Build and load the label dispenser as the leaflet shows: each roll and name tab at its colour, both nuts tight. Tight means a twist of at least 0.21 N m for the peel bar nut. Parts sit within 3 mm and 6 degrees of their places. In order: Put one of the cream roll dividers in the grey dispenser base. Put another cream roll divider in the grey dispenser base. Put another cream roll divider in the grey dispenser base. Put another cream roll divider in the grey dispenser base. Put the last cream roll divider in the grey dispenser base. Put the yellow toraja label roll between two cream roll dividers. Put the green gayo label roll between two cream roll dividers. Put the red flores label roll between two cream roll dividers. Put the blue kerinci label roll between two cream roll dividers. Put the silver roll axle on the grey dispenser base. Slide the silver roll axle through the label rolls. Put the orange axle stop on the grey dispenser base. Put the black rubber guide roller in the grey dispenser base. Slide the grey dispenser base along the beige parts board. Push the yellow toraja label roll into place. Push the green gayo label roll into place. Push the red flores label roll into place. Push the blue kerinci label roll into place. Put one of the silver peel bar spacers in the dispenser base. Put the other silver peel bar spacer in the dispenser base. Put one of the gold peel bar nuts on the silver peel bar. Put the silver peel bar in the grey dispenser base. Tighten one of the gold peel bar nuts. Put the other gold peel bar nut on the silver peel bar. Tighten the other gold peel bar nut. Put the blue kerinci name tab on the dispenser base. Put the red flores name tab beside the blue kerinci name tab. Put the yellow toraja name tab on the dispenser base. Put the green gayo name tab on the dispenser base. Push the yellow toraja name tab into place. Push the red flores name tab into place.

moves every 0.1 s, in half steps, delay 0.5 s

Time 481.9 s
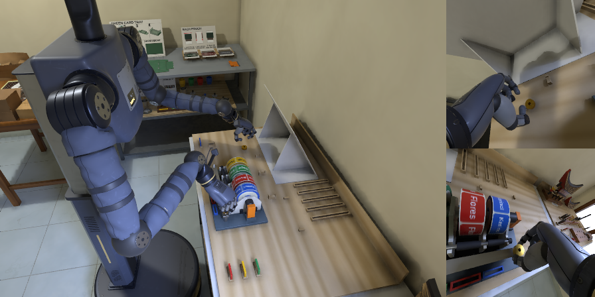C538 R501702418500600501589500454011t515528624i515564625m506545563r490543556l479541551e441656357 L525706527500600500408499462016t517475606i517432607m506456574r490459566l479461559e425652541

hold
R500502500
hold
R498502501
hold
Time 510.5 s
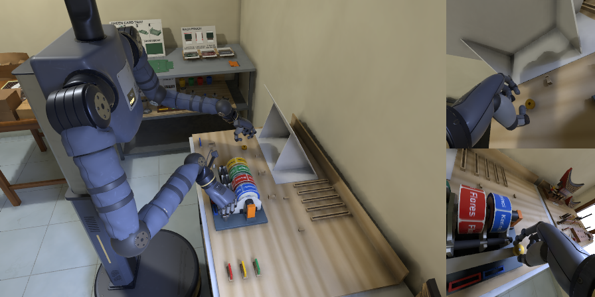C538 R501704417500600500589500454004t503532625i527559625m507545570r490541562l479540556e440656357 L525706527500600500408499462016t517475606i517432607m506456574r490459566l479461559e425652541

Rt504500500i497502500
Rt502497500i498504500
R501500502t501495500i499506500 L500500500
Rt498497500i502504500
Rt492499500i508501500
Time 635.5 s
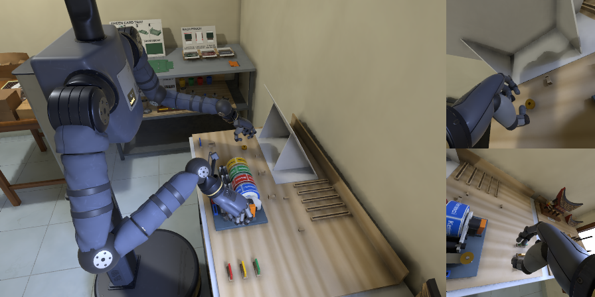C538 R508683392500600500598500478036t515521624i523572625m506573625r490540566l478539560e426651343 L525706527500600500408499462016t517475606i517432607m506456574r490459566l479461559e425652541

R513486453500478500500
R511492469500484500500
R507496486
hold
R500500500
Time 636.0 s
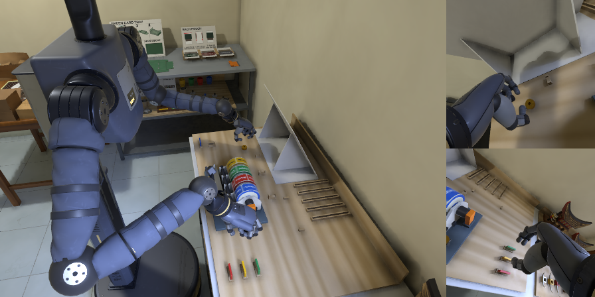C538 R513679376500600500600500506036t515521624i523572625m506573625r490540566l478539560e425634323 L525706527500600500408499462016t517475606i517432607m506456574r490459566l479461559e425652541

hold
Li500500501
Lt501502504i499496506
Lt501511514i498485515
Lt501524517i498472515
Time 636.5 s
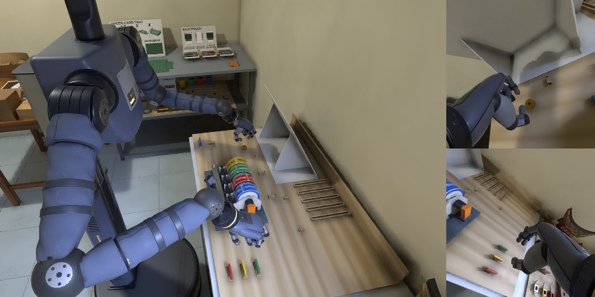C538 R515676368500600500598500518036t515521624i523572625m506573625r490540566l478539560e426625317 L525706527500600500408499462016t517475606i517432607m506456574r490459566l479461559e425652541

Lt499530512i499469508
Lt500525503
Lt498513499
Lt498507499
hold
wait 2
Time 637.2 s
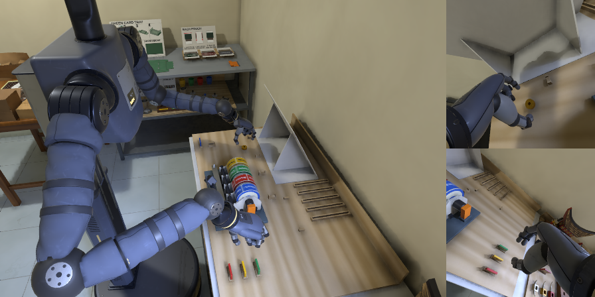C538 R515676368500600500598500518036t515521624i523572625m506573625r490540566l478539560e426625317 L525706527500600500408499462053t518497624i515403625m506456574r490459566l479461559e425652541

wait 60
L500502500t499486502i500514502
L500504500t499483502i500518502
L498508501t499485501i500515501
L498510501t500490500i500511500
L500512500t500490500i500511500
L500512500t500498500i500501500
L501510502t501494500i501504500m500500499r500500499l500500499
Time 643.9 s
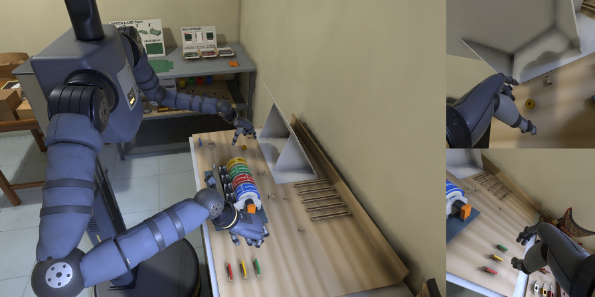C538 R515676368500600500598500518036t515521624i523572625m506573625r490540566l478539560e426625317 L525707527500600500408499462068t515510624i515398624m506456574r490459566l479461559e425652541

L499510503t500498500i500503500m500500501r500501500l500500501
L500510500l500500501
L500512500t500497500m500500501
L500512500i500501500
L500512500t500496500
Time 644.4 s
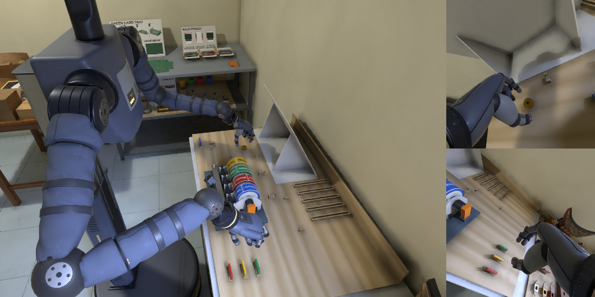C538 R515676368500600500598500518036t515521624i523572625m506573625r490540566l478539560e426625317 L525709527500600500408499462037t515490625i515419626m506456574r490459566l479461559e425653540

L500512500t500497499i500505499m500500499r500499499l500500499
L500510500t500500499i500501500r500499500
L499510498t500500499
L499508498i500498500l501500500
L500506500t500500501
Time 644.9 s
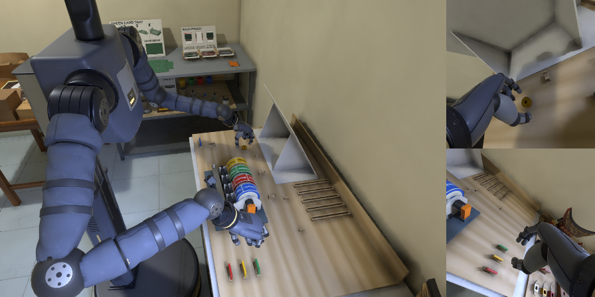C538 R515676368500600500598500518036t515521624i523572625m506573625r490540566l478539560e426625317 L525712527499600500408499462032t515486625i515422626m506456575r490460566l478461560e425653539

L500504500m500500501
hold
L500502500
hold
hold
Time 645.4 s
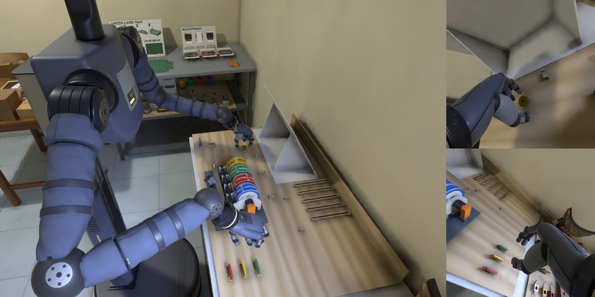C538 R515676368500600500598500518036t515521624i523572625m506573625r490540566l478539560e426625317 L525715527500600500408499462029t515484624i515423625m506456574r490459566l479461559e425654538

hold
L501500502
L501502502
L501502502
L503502501
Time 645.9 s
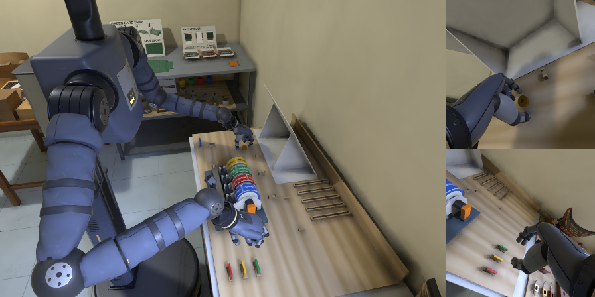C538 R515676368500600500598500518036t515521624i523572625m506573625r490540566l478539560e426625317 L525716527500600500408499462030t515484625i515423625m506456575r490459566l479461559e425654538

L500502500
L498504501
hold
L498502501
L500500500t500499499
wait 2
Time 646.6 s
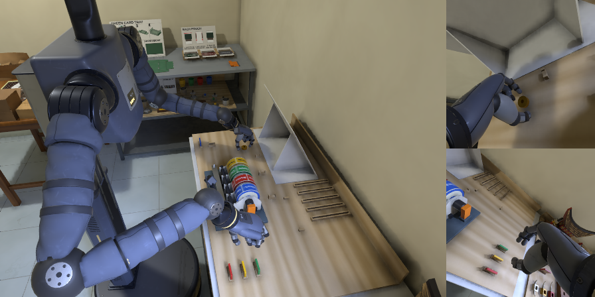C538 R515676368500600500598500518036t515521624i523572625m506573625r490540566l478539560e426625317 L526716527500600500408499462030t515484625i515423625m506456575r490459566l479461559e426654538

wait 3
Lt500496500i500504500
hold
Li500504500
Lt500497500i500504500
Lt500497500i500504500
Lt500497500i500504500
Lt500497500i500504500
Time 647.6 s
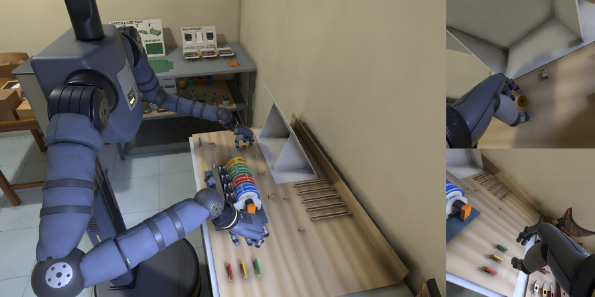C538 R515676368500600500598500518036t515521624i523572625m506573625r490540566l478539560e426625317 L526717527500600500408499462026t515481624i515425625m506456575r490459566l479461559e426654538

Lt500497500i500504500
Lt500497500i500504500
Lt500497500i500505500
Lt500497500i500505500
Lt499497500i500505500
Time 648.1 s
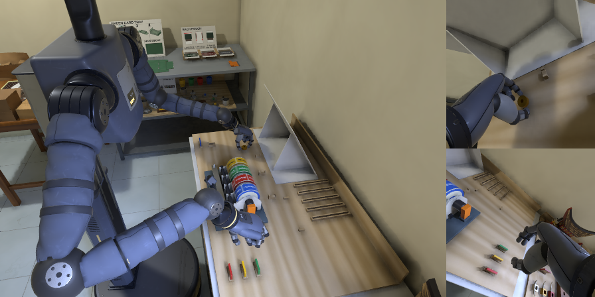C538 R515676368500600500598500518036t515521624i523572625m506573625r490540566l478539560e426625317 L526717527500600500408500462019t515477624i515430625m506456575r490459566l479461559e426654538

Lt500498500i501503499m500500499
Lt500494499i501507498m500500497r500500498l500500498
Lt501489497i501511496r500500497
Li501510497m500500497l500500497
Lt501488497i501511497m500500497r500500497
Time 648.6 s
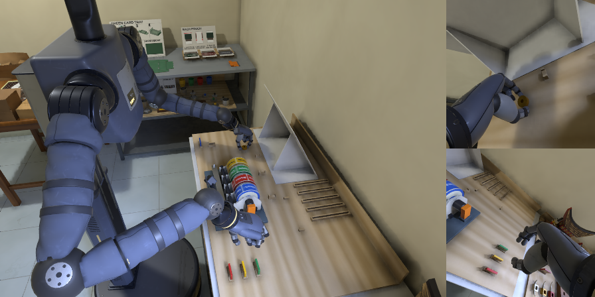C538 R515676368500600500598500518036t515521624i523572625m506573625r490540566l478539560e426625317 L526717527500600500408500462014t516474624i515434626m506456575r490459566l479461559e426654538

Lm500500497r500500497l501500498
Lm500500497r500500497l501499498
Lm500500497r500500497l500499498
hold
Lm500500497r500499497l500500498
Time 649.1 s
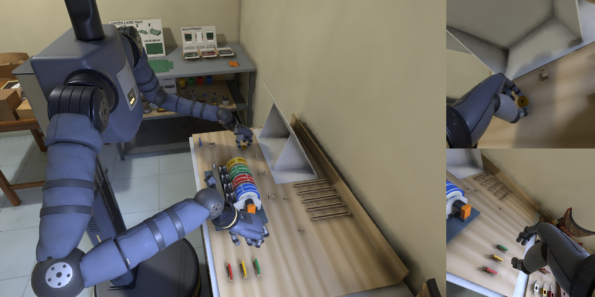C538 R515676368500600500598500518036t515521624i523572625m506573625r490540566l478539560e426625317 L526717527500600500408499462012t515473624i515436625m506456571r490459563l479460557e426654538

hold
Lm500500497l500499498
Lr499499498
hold
Lm500499499r499499499l500499499
L500498500
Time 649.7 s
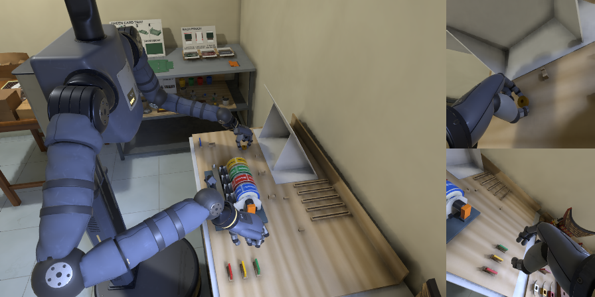C538 R515676368500600500598500518036t515521624i523572625m506573625r490540566l478539560e426625317 L526717527500600500408499462012t515473624i515436625m507456566r490459559l479460554e426654538

L500494500
L498486501
L496478500
L494470496500498500500
L490462491500494500500
L485456485500490500500
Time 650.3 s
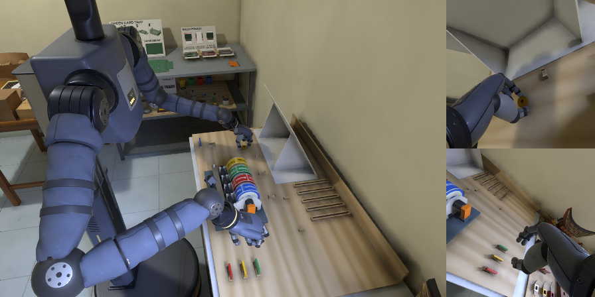C538 R515676368500600500598500518036t515521624i523572625m506573625r490540566l478539560e426625317 L526716527500600500408499462012t515473624i515436625m507455563r490458556l478458551e426654538

L479452476500488500500
L476450469500484500500
L473452466500482500500
L467462457501482502500
L459478443501480502500
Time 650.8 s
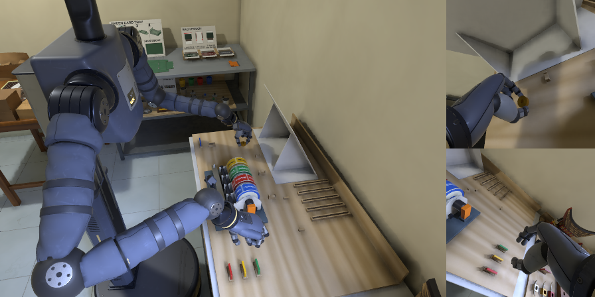C538 R515676369500600500598500518036t515521624i523572625m506573625r490540566l478539560e426625317 L524709526500600500409500459012t515473624i515436625m507455563r490458556l478458551e424653539

L455490436500478500500
L451496438500478500500e478518453
L449496439501478502500
L450492441501478502500
L452490440500478500500
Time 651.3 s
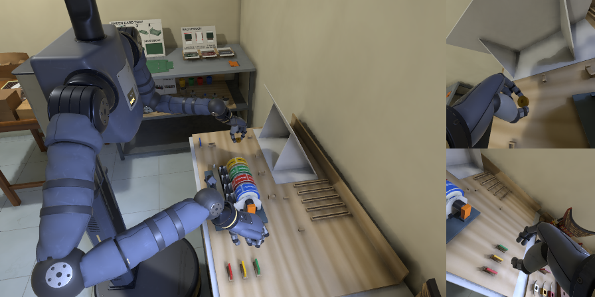C538 R515676368500600500598500518036t515521624i523572625m506573625r490540566l478539560e426625317 L516697516500600500416500446012t515473624i515436625m507455563r490458556l478458551e420656534

L453490439500480500500
L455492438501480502500
L457496442501480502500t502489497r500499500
L462500451500484500500e486504460
L472506464500490500500
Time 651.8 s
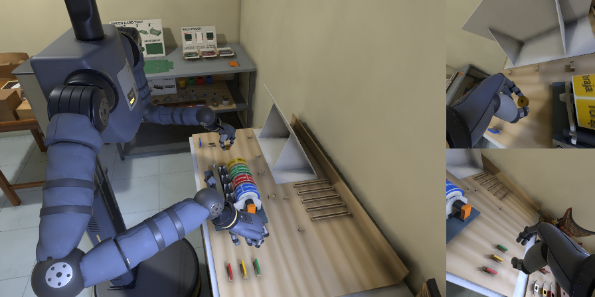C538 R515676368500600500598500518036t515521624i523572625m506573625r490540566l478539560e426625317 L503695500500600500429500429012t515472624i515436625m507455563r490458556l478458551e415661520

L481512475
L487514479
L491512482
L494510490
L496508495
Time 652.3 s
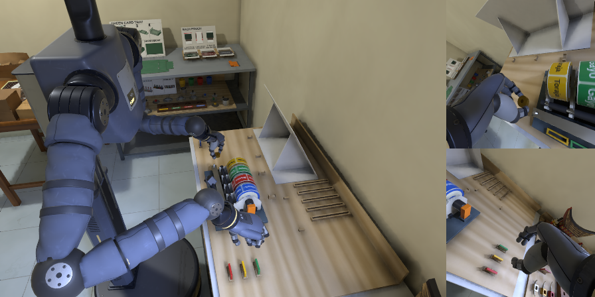C538 R515677368500600500598500517036t515521624i523572625m506573625r490540566l478539560e426625317 L492694485500600500442500418012t516472624i515436625m507455563r490457556l478458551e410664506

hold
L500500500
hold
hold
hold
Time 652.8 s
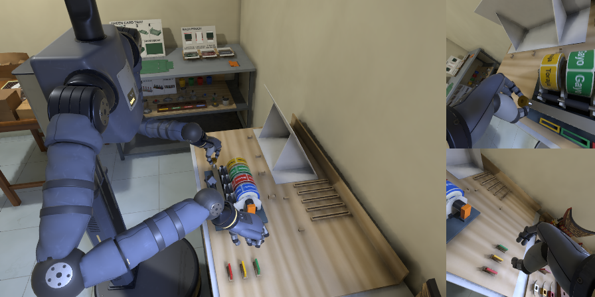C538 R515677368500600500598500518036t515521624i523572625m506573625r490540566l478539560e426625317 L489697481500600500443500418012t516472624i515436625m507455563r490457556l478458551e407664503

L503500501
L503502501
L503504501
L501504502
L501502502
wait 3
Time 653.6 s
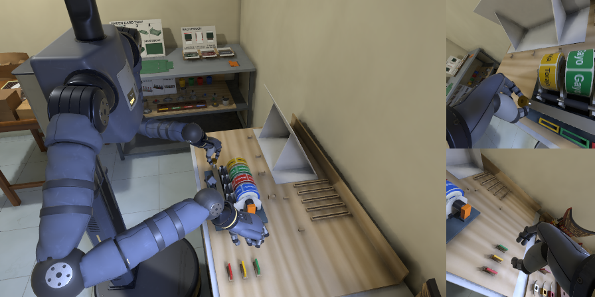C538 R515676368500600500598500518036t515521624i523572625m506573625r490540566l478539560e426625317 L489698480500600500443500418012t516472624i515436625m507455563r490457556l478458551e407664503

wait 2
L499502503
hold
L499504503
hold
L500504500
hold
L500502500
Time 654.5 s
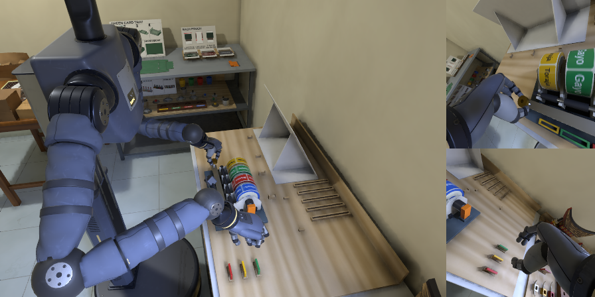C538 R515677368500600500598500518036t515521624i523572625m506573625r490540566l478539560e426625317 L490698481500600500443500418012t516472624i515436625m507455563r490457556l478458551e407664503

L500504500
L499504498
L499504498
L500500500
hold
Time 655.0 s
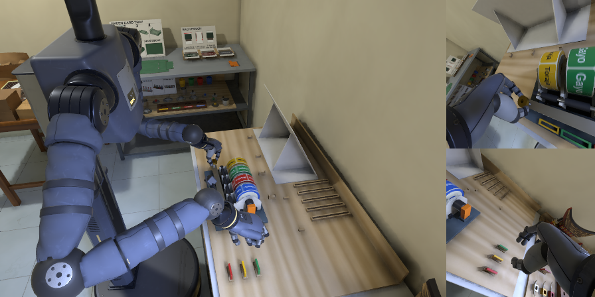C538 R515677368500600500598500518036t515521624i523572625m506573625r490540566l478539560e426625317 L490699481500600500443500418012t516472624i515436625m507455563r490457556l478458551e407664503

hold
hold
hold
hold
L500500500
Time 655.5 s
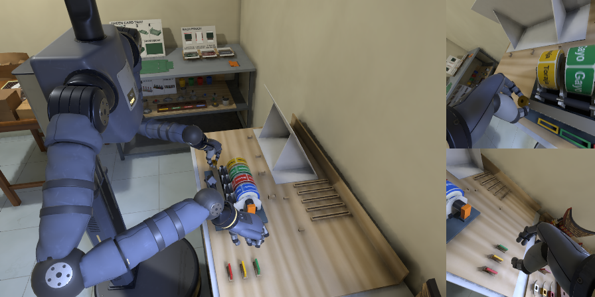C538 R515677368500600500598500518036t515521624i523572625m506573625r490540566l478539560e426625317 L490700481500600500443500418012t516472624i515436625m507455563r490457556l478458551e407664503

hold
L499502498
hold
L500502500
L500502500
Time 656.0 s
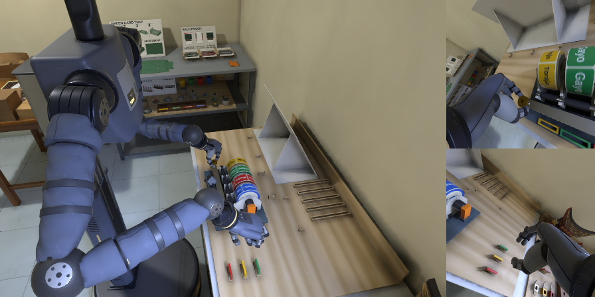C538 R515676368500600500598500518036t515521624i523572625m506573625r490540566l478539560e426625317 L490700481500600500443500418012t516472624i515436625m507455563r490457556l478458551e407664503

L498502501
L498502501
hold
L500502500
L500502500
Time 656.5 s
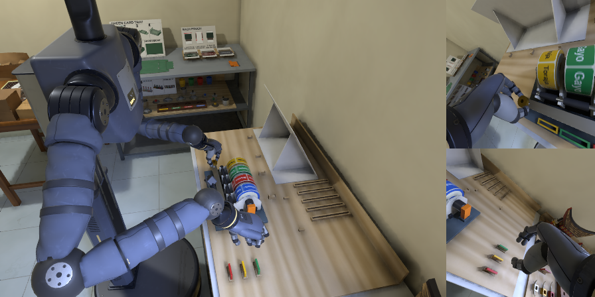C538 R515676368500600500598500518036t515521624i523572625m506573625r490540566l478539560e426625317 L490700481500600500443500418012t516472624i515436625m507455563r490457556l478458551e407664503

L500502500
L500502500
L500502500
L500502500
hold
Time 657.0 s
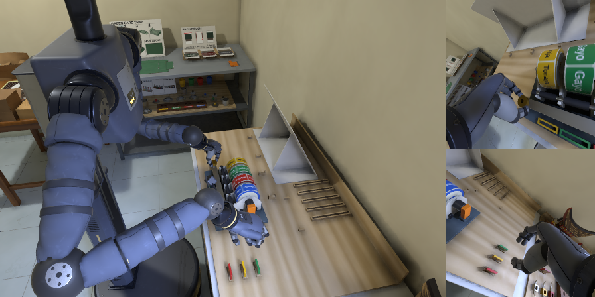C538 R515676368500600500598500518036t515521624i523572625m506573625r490540566l478539560e426625317 L489701481500600500443500418012t516472624i515436625m507455563r490457556l478458551e407664503

L500502500
hold
L500502500
L500502500
hold
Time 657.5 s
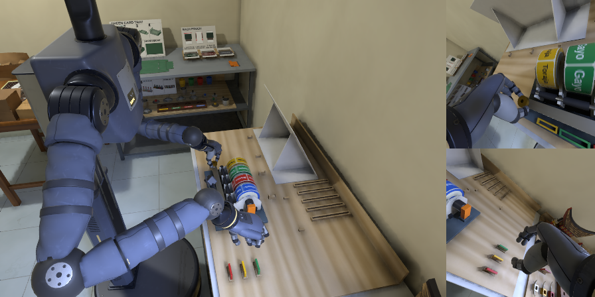C538 R515676368500600500598500518036t515521624i523572625m506573625r490540566l478539560e426625317 L490702481500600500443500418012t516472624i515436625m507455563r490457556l478458551e407664503

hold
hold
L498502501
hold
L501502502
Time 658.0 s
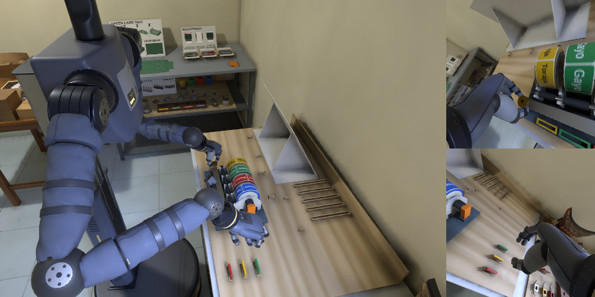C538 R515676368500600500598500518036t515521624i523572625m506573625r490540566l478539560e426625317 L490702481500600500443500418012t516472624i515436625m507455563r490457556l478458551e407664503

hold
L500502500
Lt500489497
L500502500
hold
L500502500
hold
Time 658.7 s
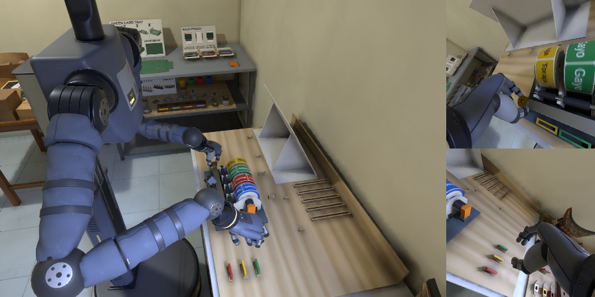C538 R515676368500600500598500518036t515521624i523572625m506573625r490540566l478539560e426625317 L490703481500600500443500418012t516472624i515436625m507455563r490457556l478458551e407664503

hold
L500502500
hold
hold
hold
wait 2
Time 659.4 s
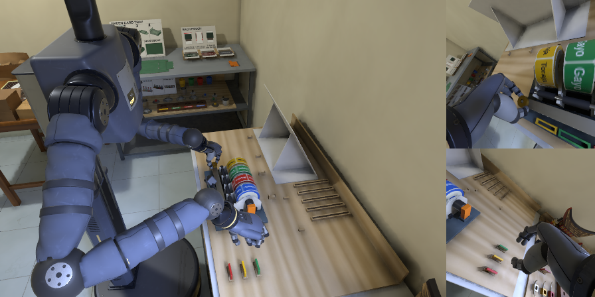C538 R515676368500600500598500518036t515521624i523572625m506573625r490540566l478539560e426625317 L490703481500600500443500418012t515472624i515436625m507455563r490457556l478458551e406664503

Lt501494499i501506499m500500501r500500501l500500501
Lt500503500i500497500m500500502r500501502
Lt500505500i500495500m500500503l500501502
Lr500501502
Li500498500m500500502r500500502l501501502
Lm500500502r500500502
Lt500499500i500501500
Lt500496499i500504499m500500502r500500501l500500501
Lt501491499i501509499r500500501
Lt501487498i502513498l500500501
Lt498489498i502512498r500500501
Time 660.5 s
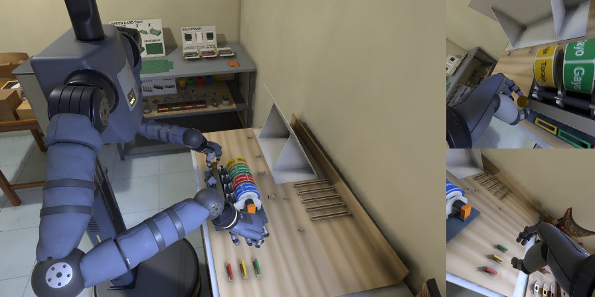C538 R515677368500600500598500518036t515521624i523572625m506573625r490540566l478539560e426625317 L490704481500600500443500418019t515477624i515431625m507455567r490458560l478459554e406664503

Lm500500501
Lt497489498i503511497
Lt497488498i504511497
Lt496488498i504512497
Lt496487498i504512497r500500501
Lt497486498i503513497
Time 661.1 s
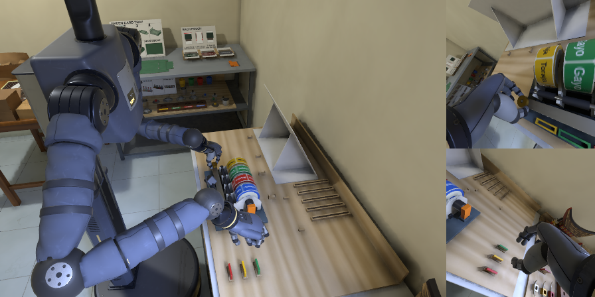C538 R515676368500600500598500518036t515521624i523572625m506573625r490540566l478539560e426625317 L490704481500600500443500418012t515472624i516436625m507455568r490458561l478459555e406664503

Lt498486498i502513497
Lt500486498i500513496l501500501
L499502503t497498499i503503499
Lt496501500i504500500
Lt496502500i504498500
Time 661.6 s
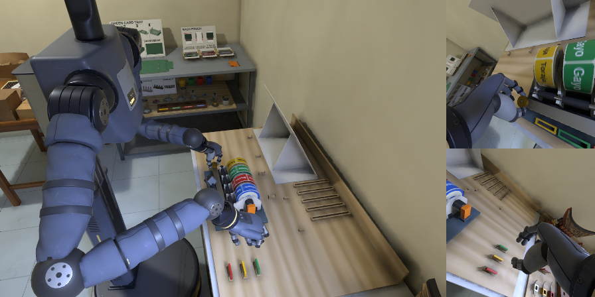C538 R515677368500600500598500518036t515521624i523572625m506573625r490540566l478539560e426625317 L490703480500600500443500418009t507470624i523438626m507455569r490458562l478459555e406664503

Lt499504500i500496500
Lt506507500i494493500
Lt513508500i488492500
Lt515506500i487494500
Lt511501499i491500499
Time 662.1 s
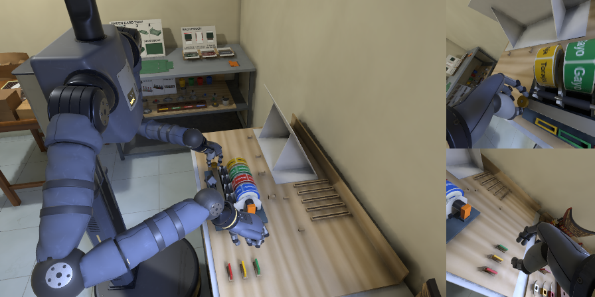C538 R515677368500600500598500517036t515521624i523572625m506573625r490540566l478539560e426625317 L490704481500600500443500418005t499467624i530441626m507455569r490458562l479459556e406664503

Lt505494499i496507499
Lt502489498i500512498
Lt501488498i501512498
Lt498489498
Lt497489498i502510497
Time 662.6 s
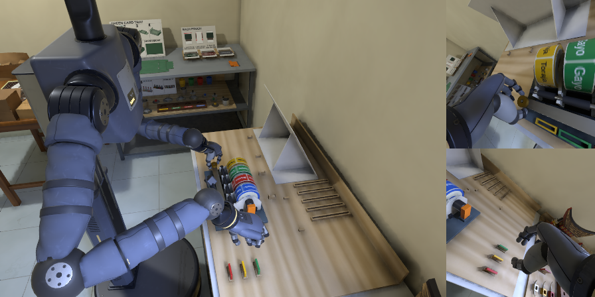C538 R515677368500600500598500518036t515521624i523572625m506573625r490540566l478539560e426625317 L489704481500600500443500418018t512476624i518432626m507455569r490458562l479459556e406664503

Lt497489498i504511497
Lt496488498i505511497
Lt496487498i505512497
Lt497486498i504513497
Lt498486498
Lt500486498i500513497
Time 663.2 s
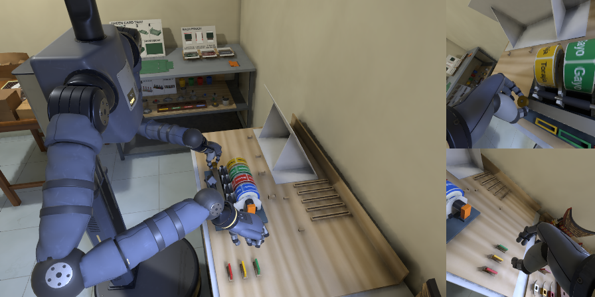C538 R515676368500600500598500518036t515521624i523572625m506573625r490540566l478539560e426625317 L490704481500600500443500418012t514472624i516436625m507455569r490458562l479459556e406664503

hold
Lt496499499i503501499
Lt495502499i505498499
Lt497503500i503497499
Lt503507500i497494500
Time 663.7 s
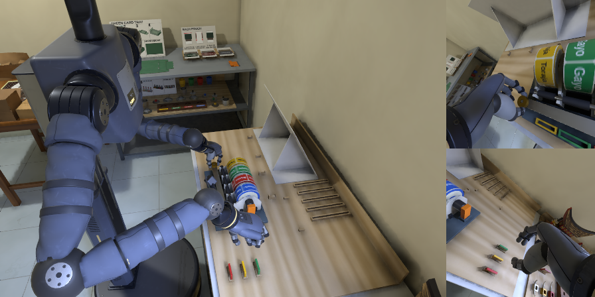C538 R515677368500600500598500518036t515521624i523572625m506573625r490540566l478539560e426625317 L490704481500600500443500418007t504469624i526439626m507455569r490458562l479459556e406664503

Lt510508500i490493500
Lt515507500i486493500
Lt512503500i488498500
Lt507497500i494504500
Lt503491499i499510499
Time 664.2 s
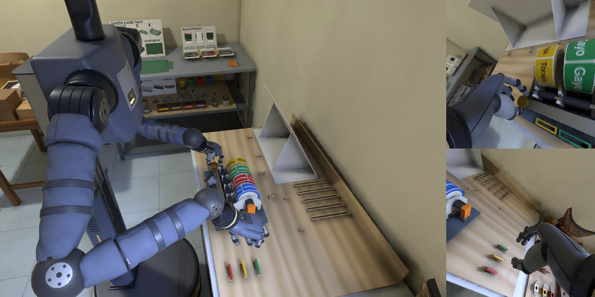C538 R515677368500600500598500518036t515521624i523572625m506573625r490540566l478539560e426625317 L490704481500600500443500418006t498468623i531439625m507455569r490458562l479459556e406664503

Lt502488498i501512498
Lt499489497i501511497
Lt498489498i502511497
Lt497489498i503511497
Lt497488498i505511497
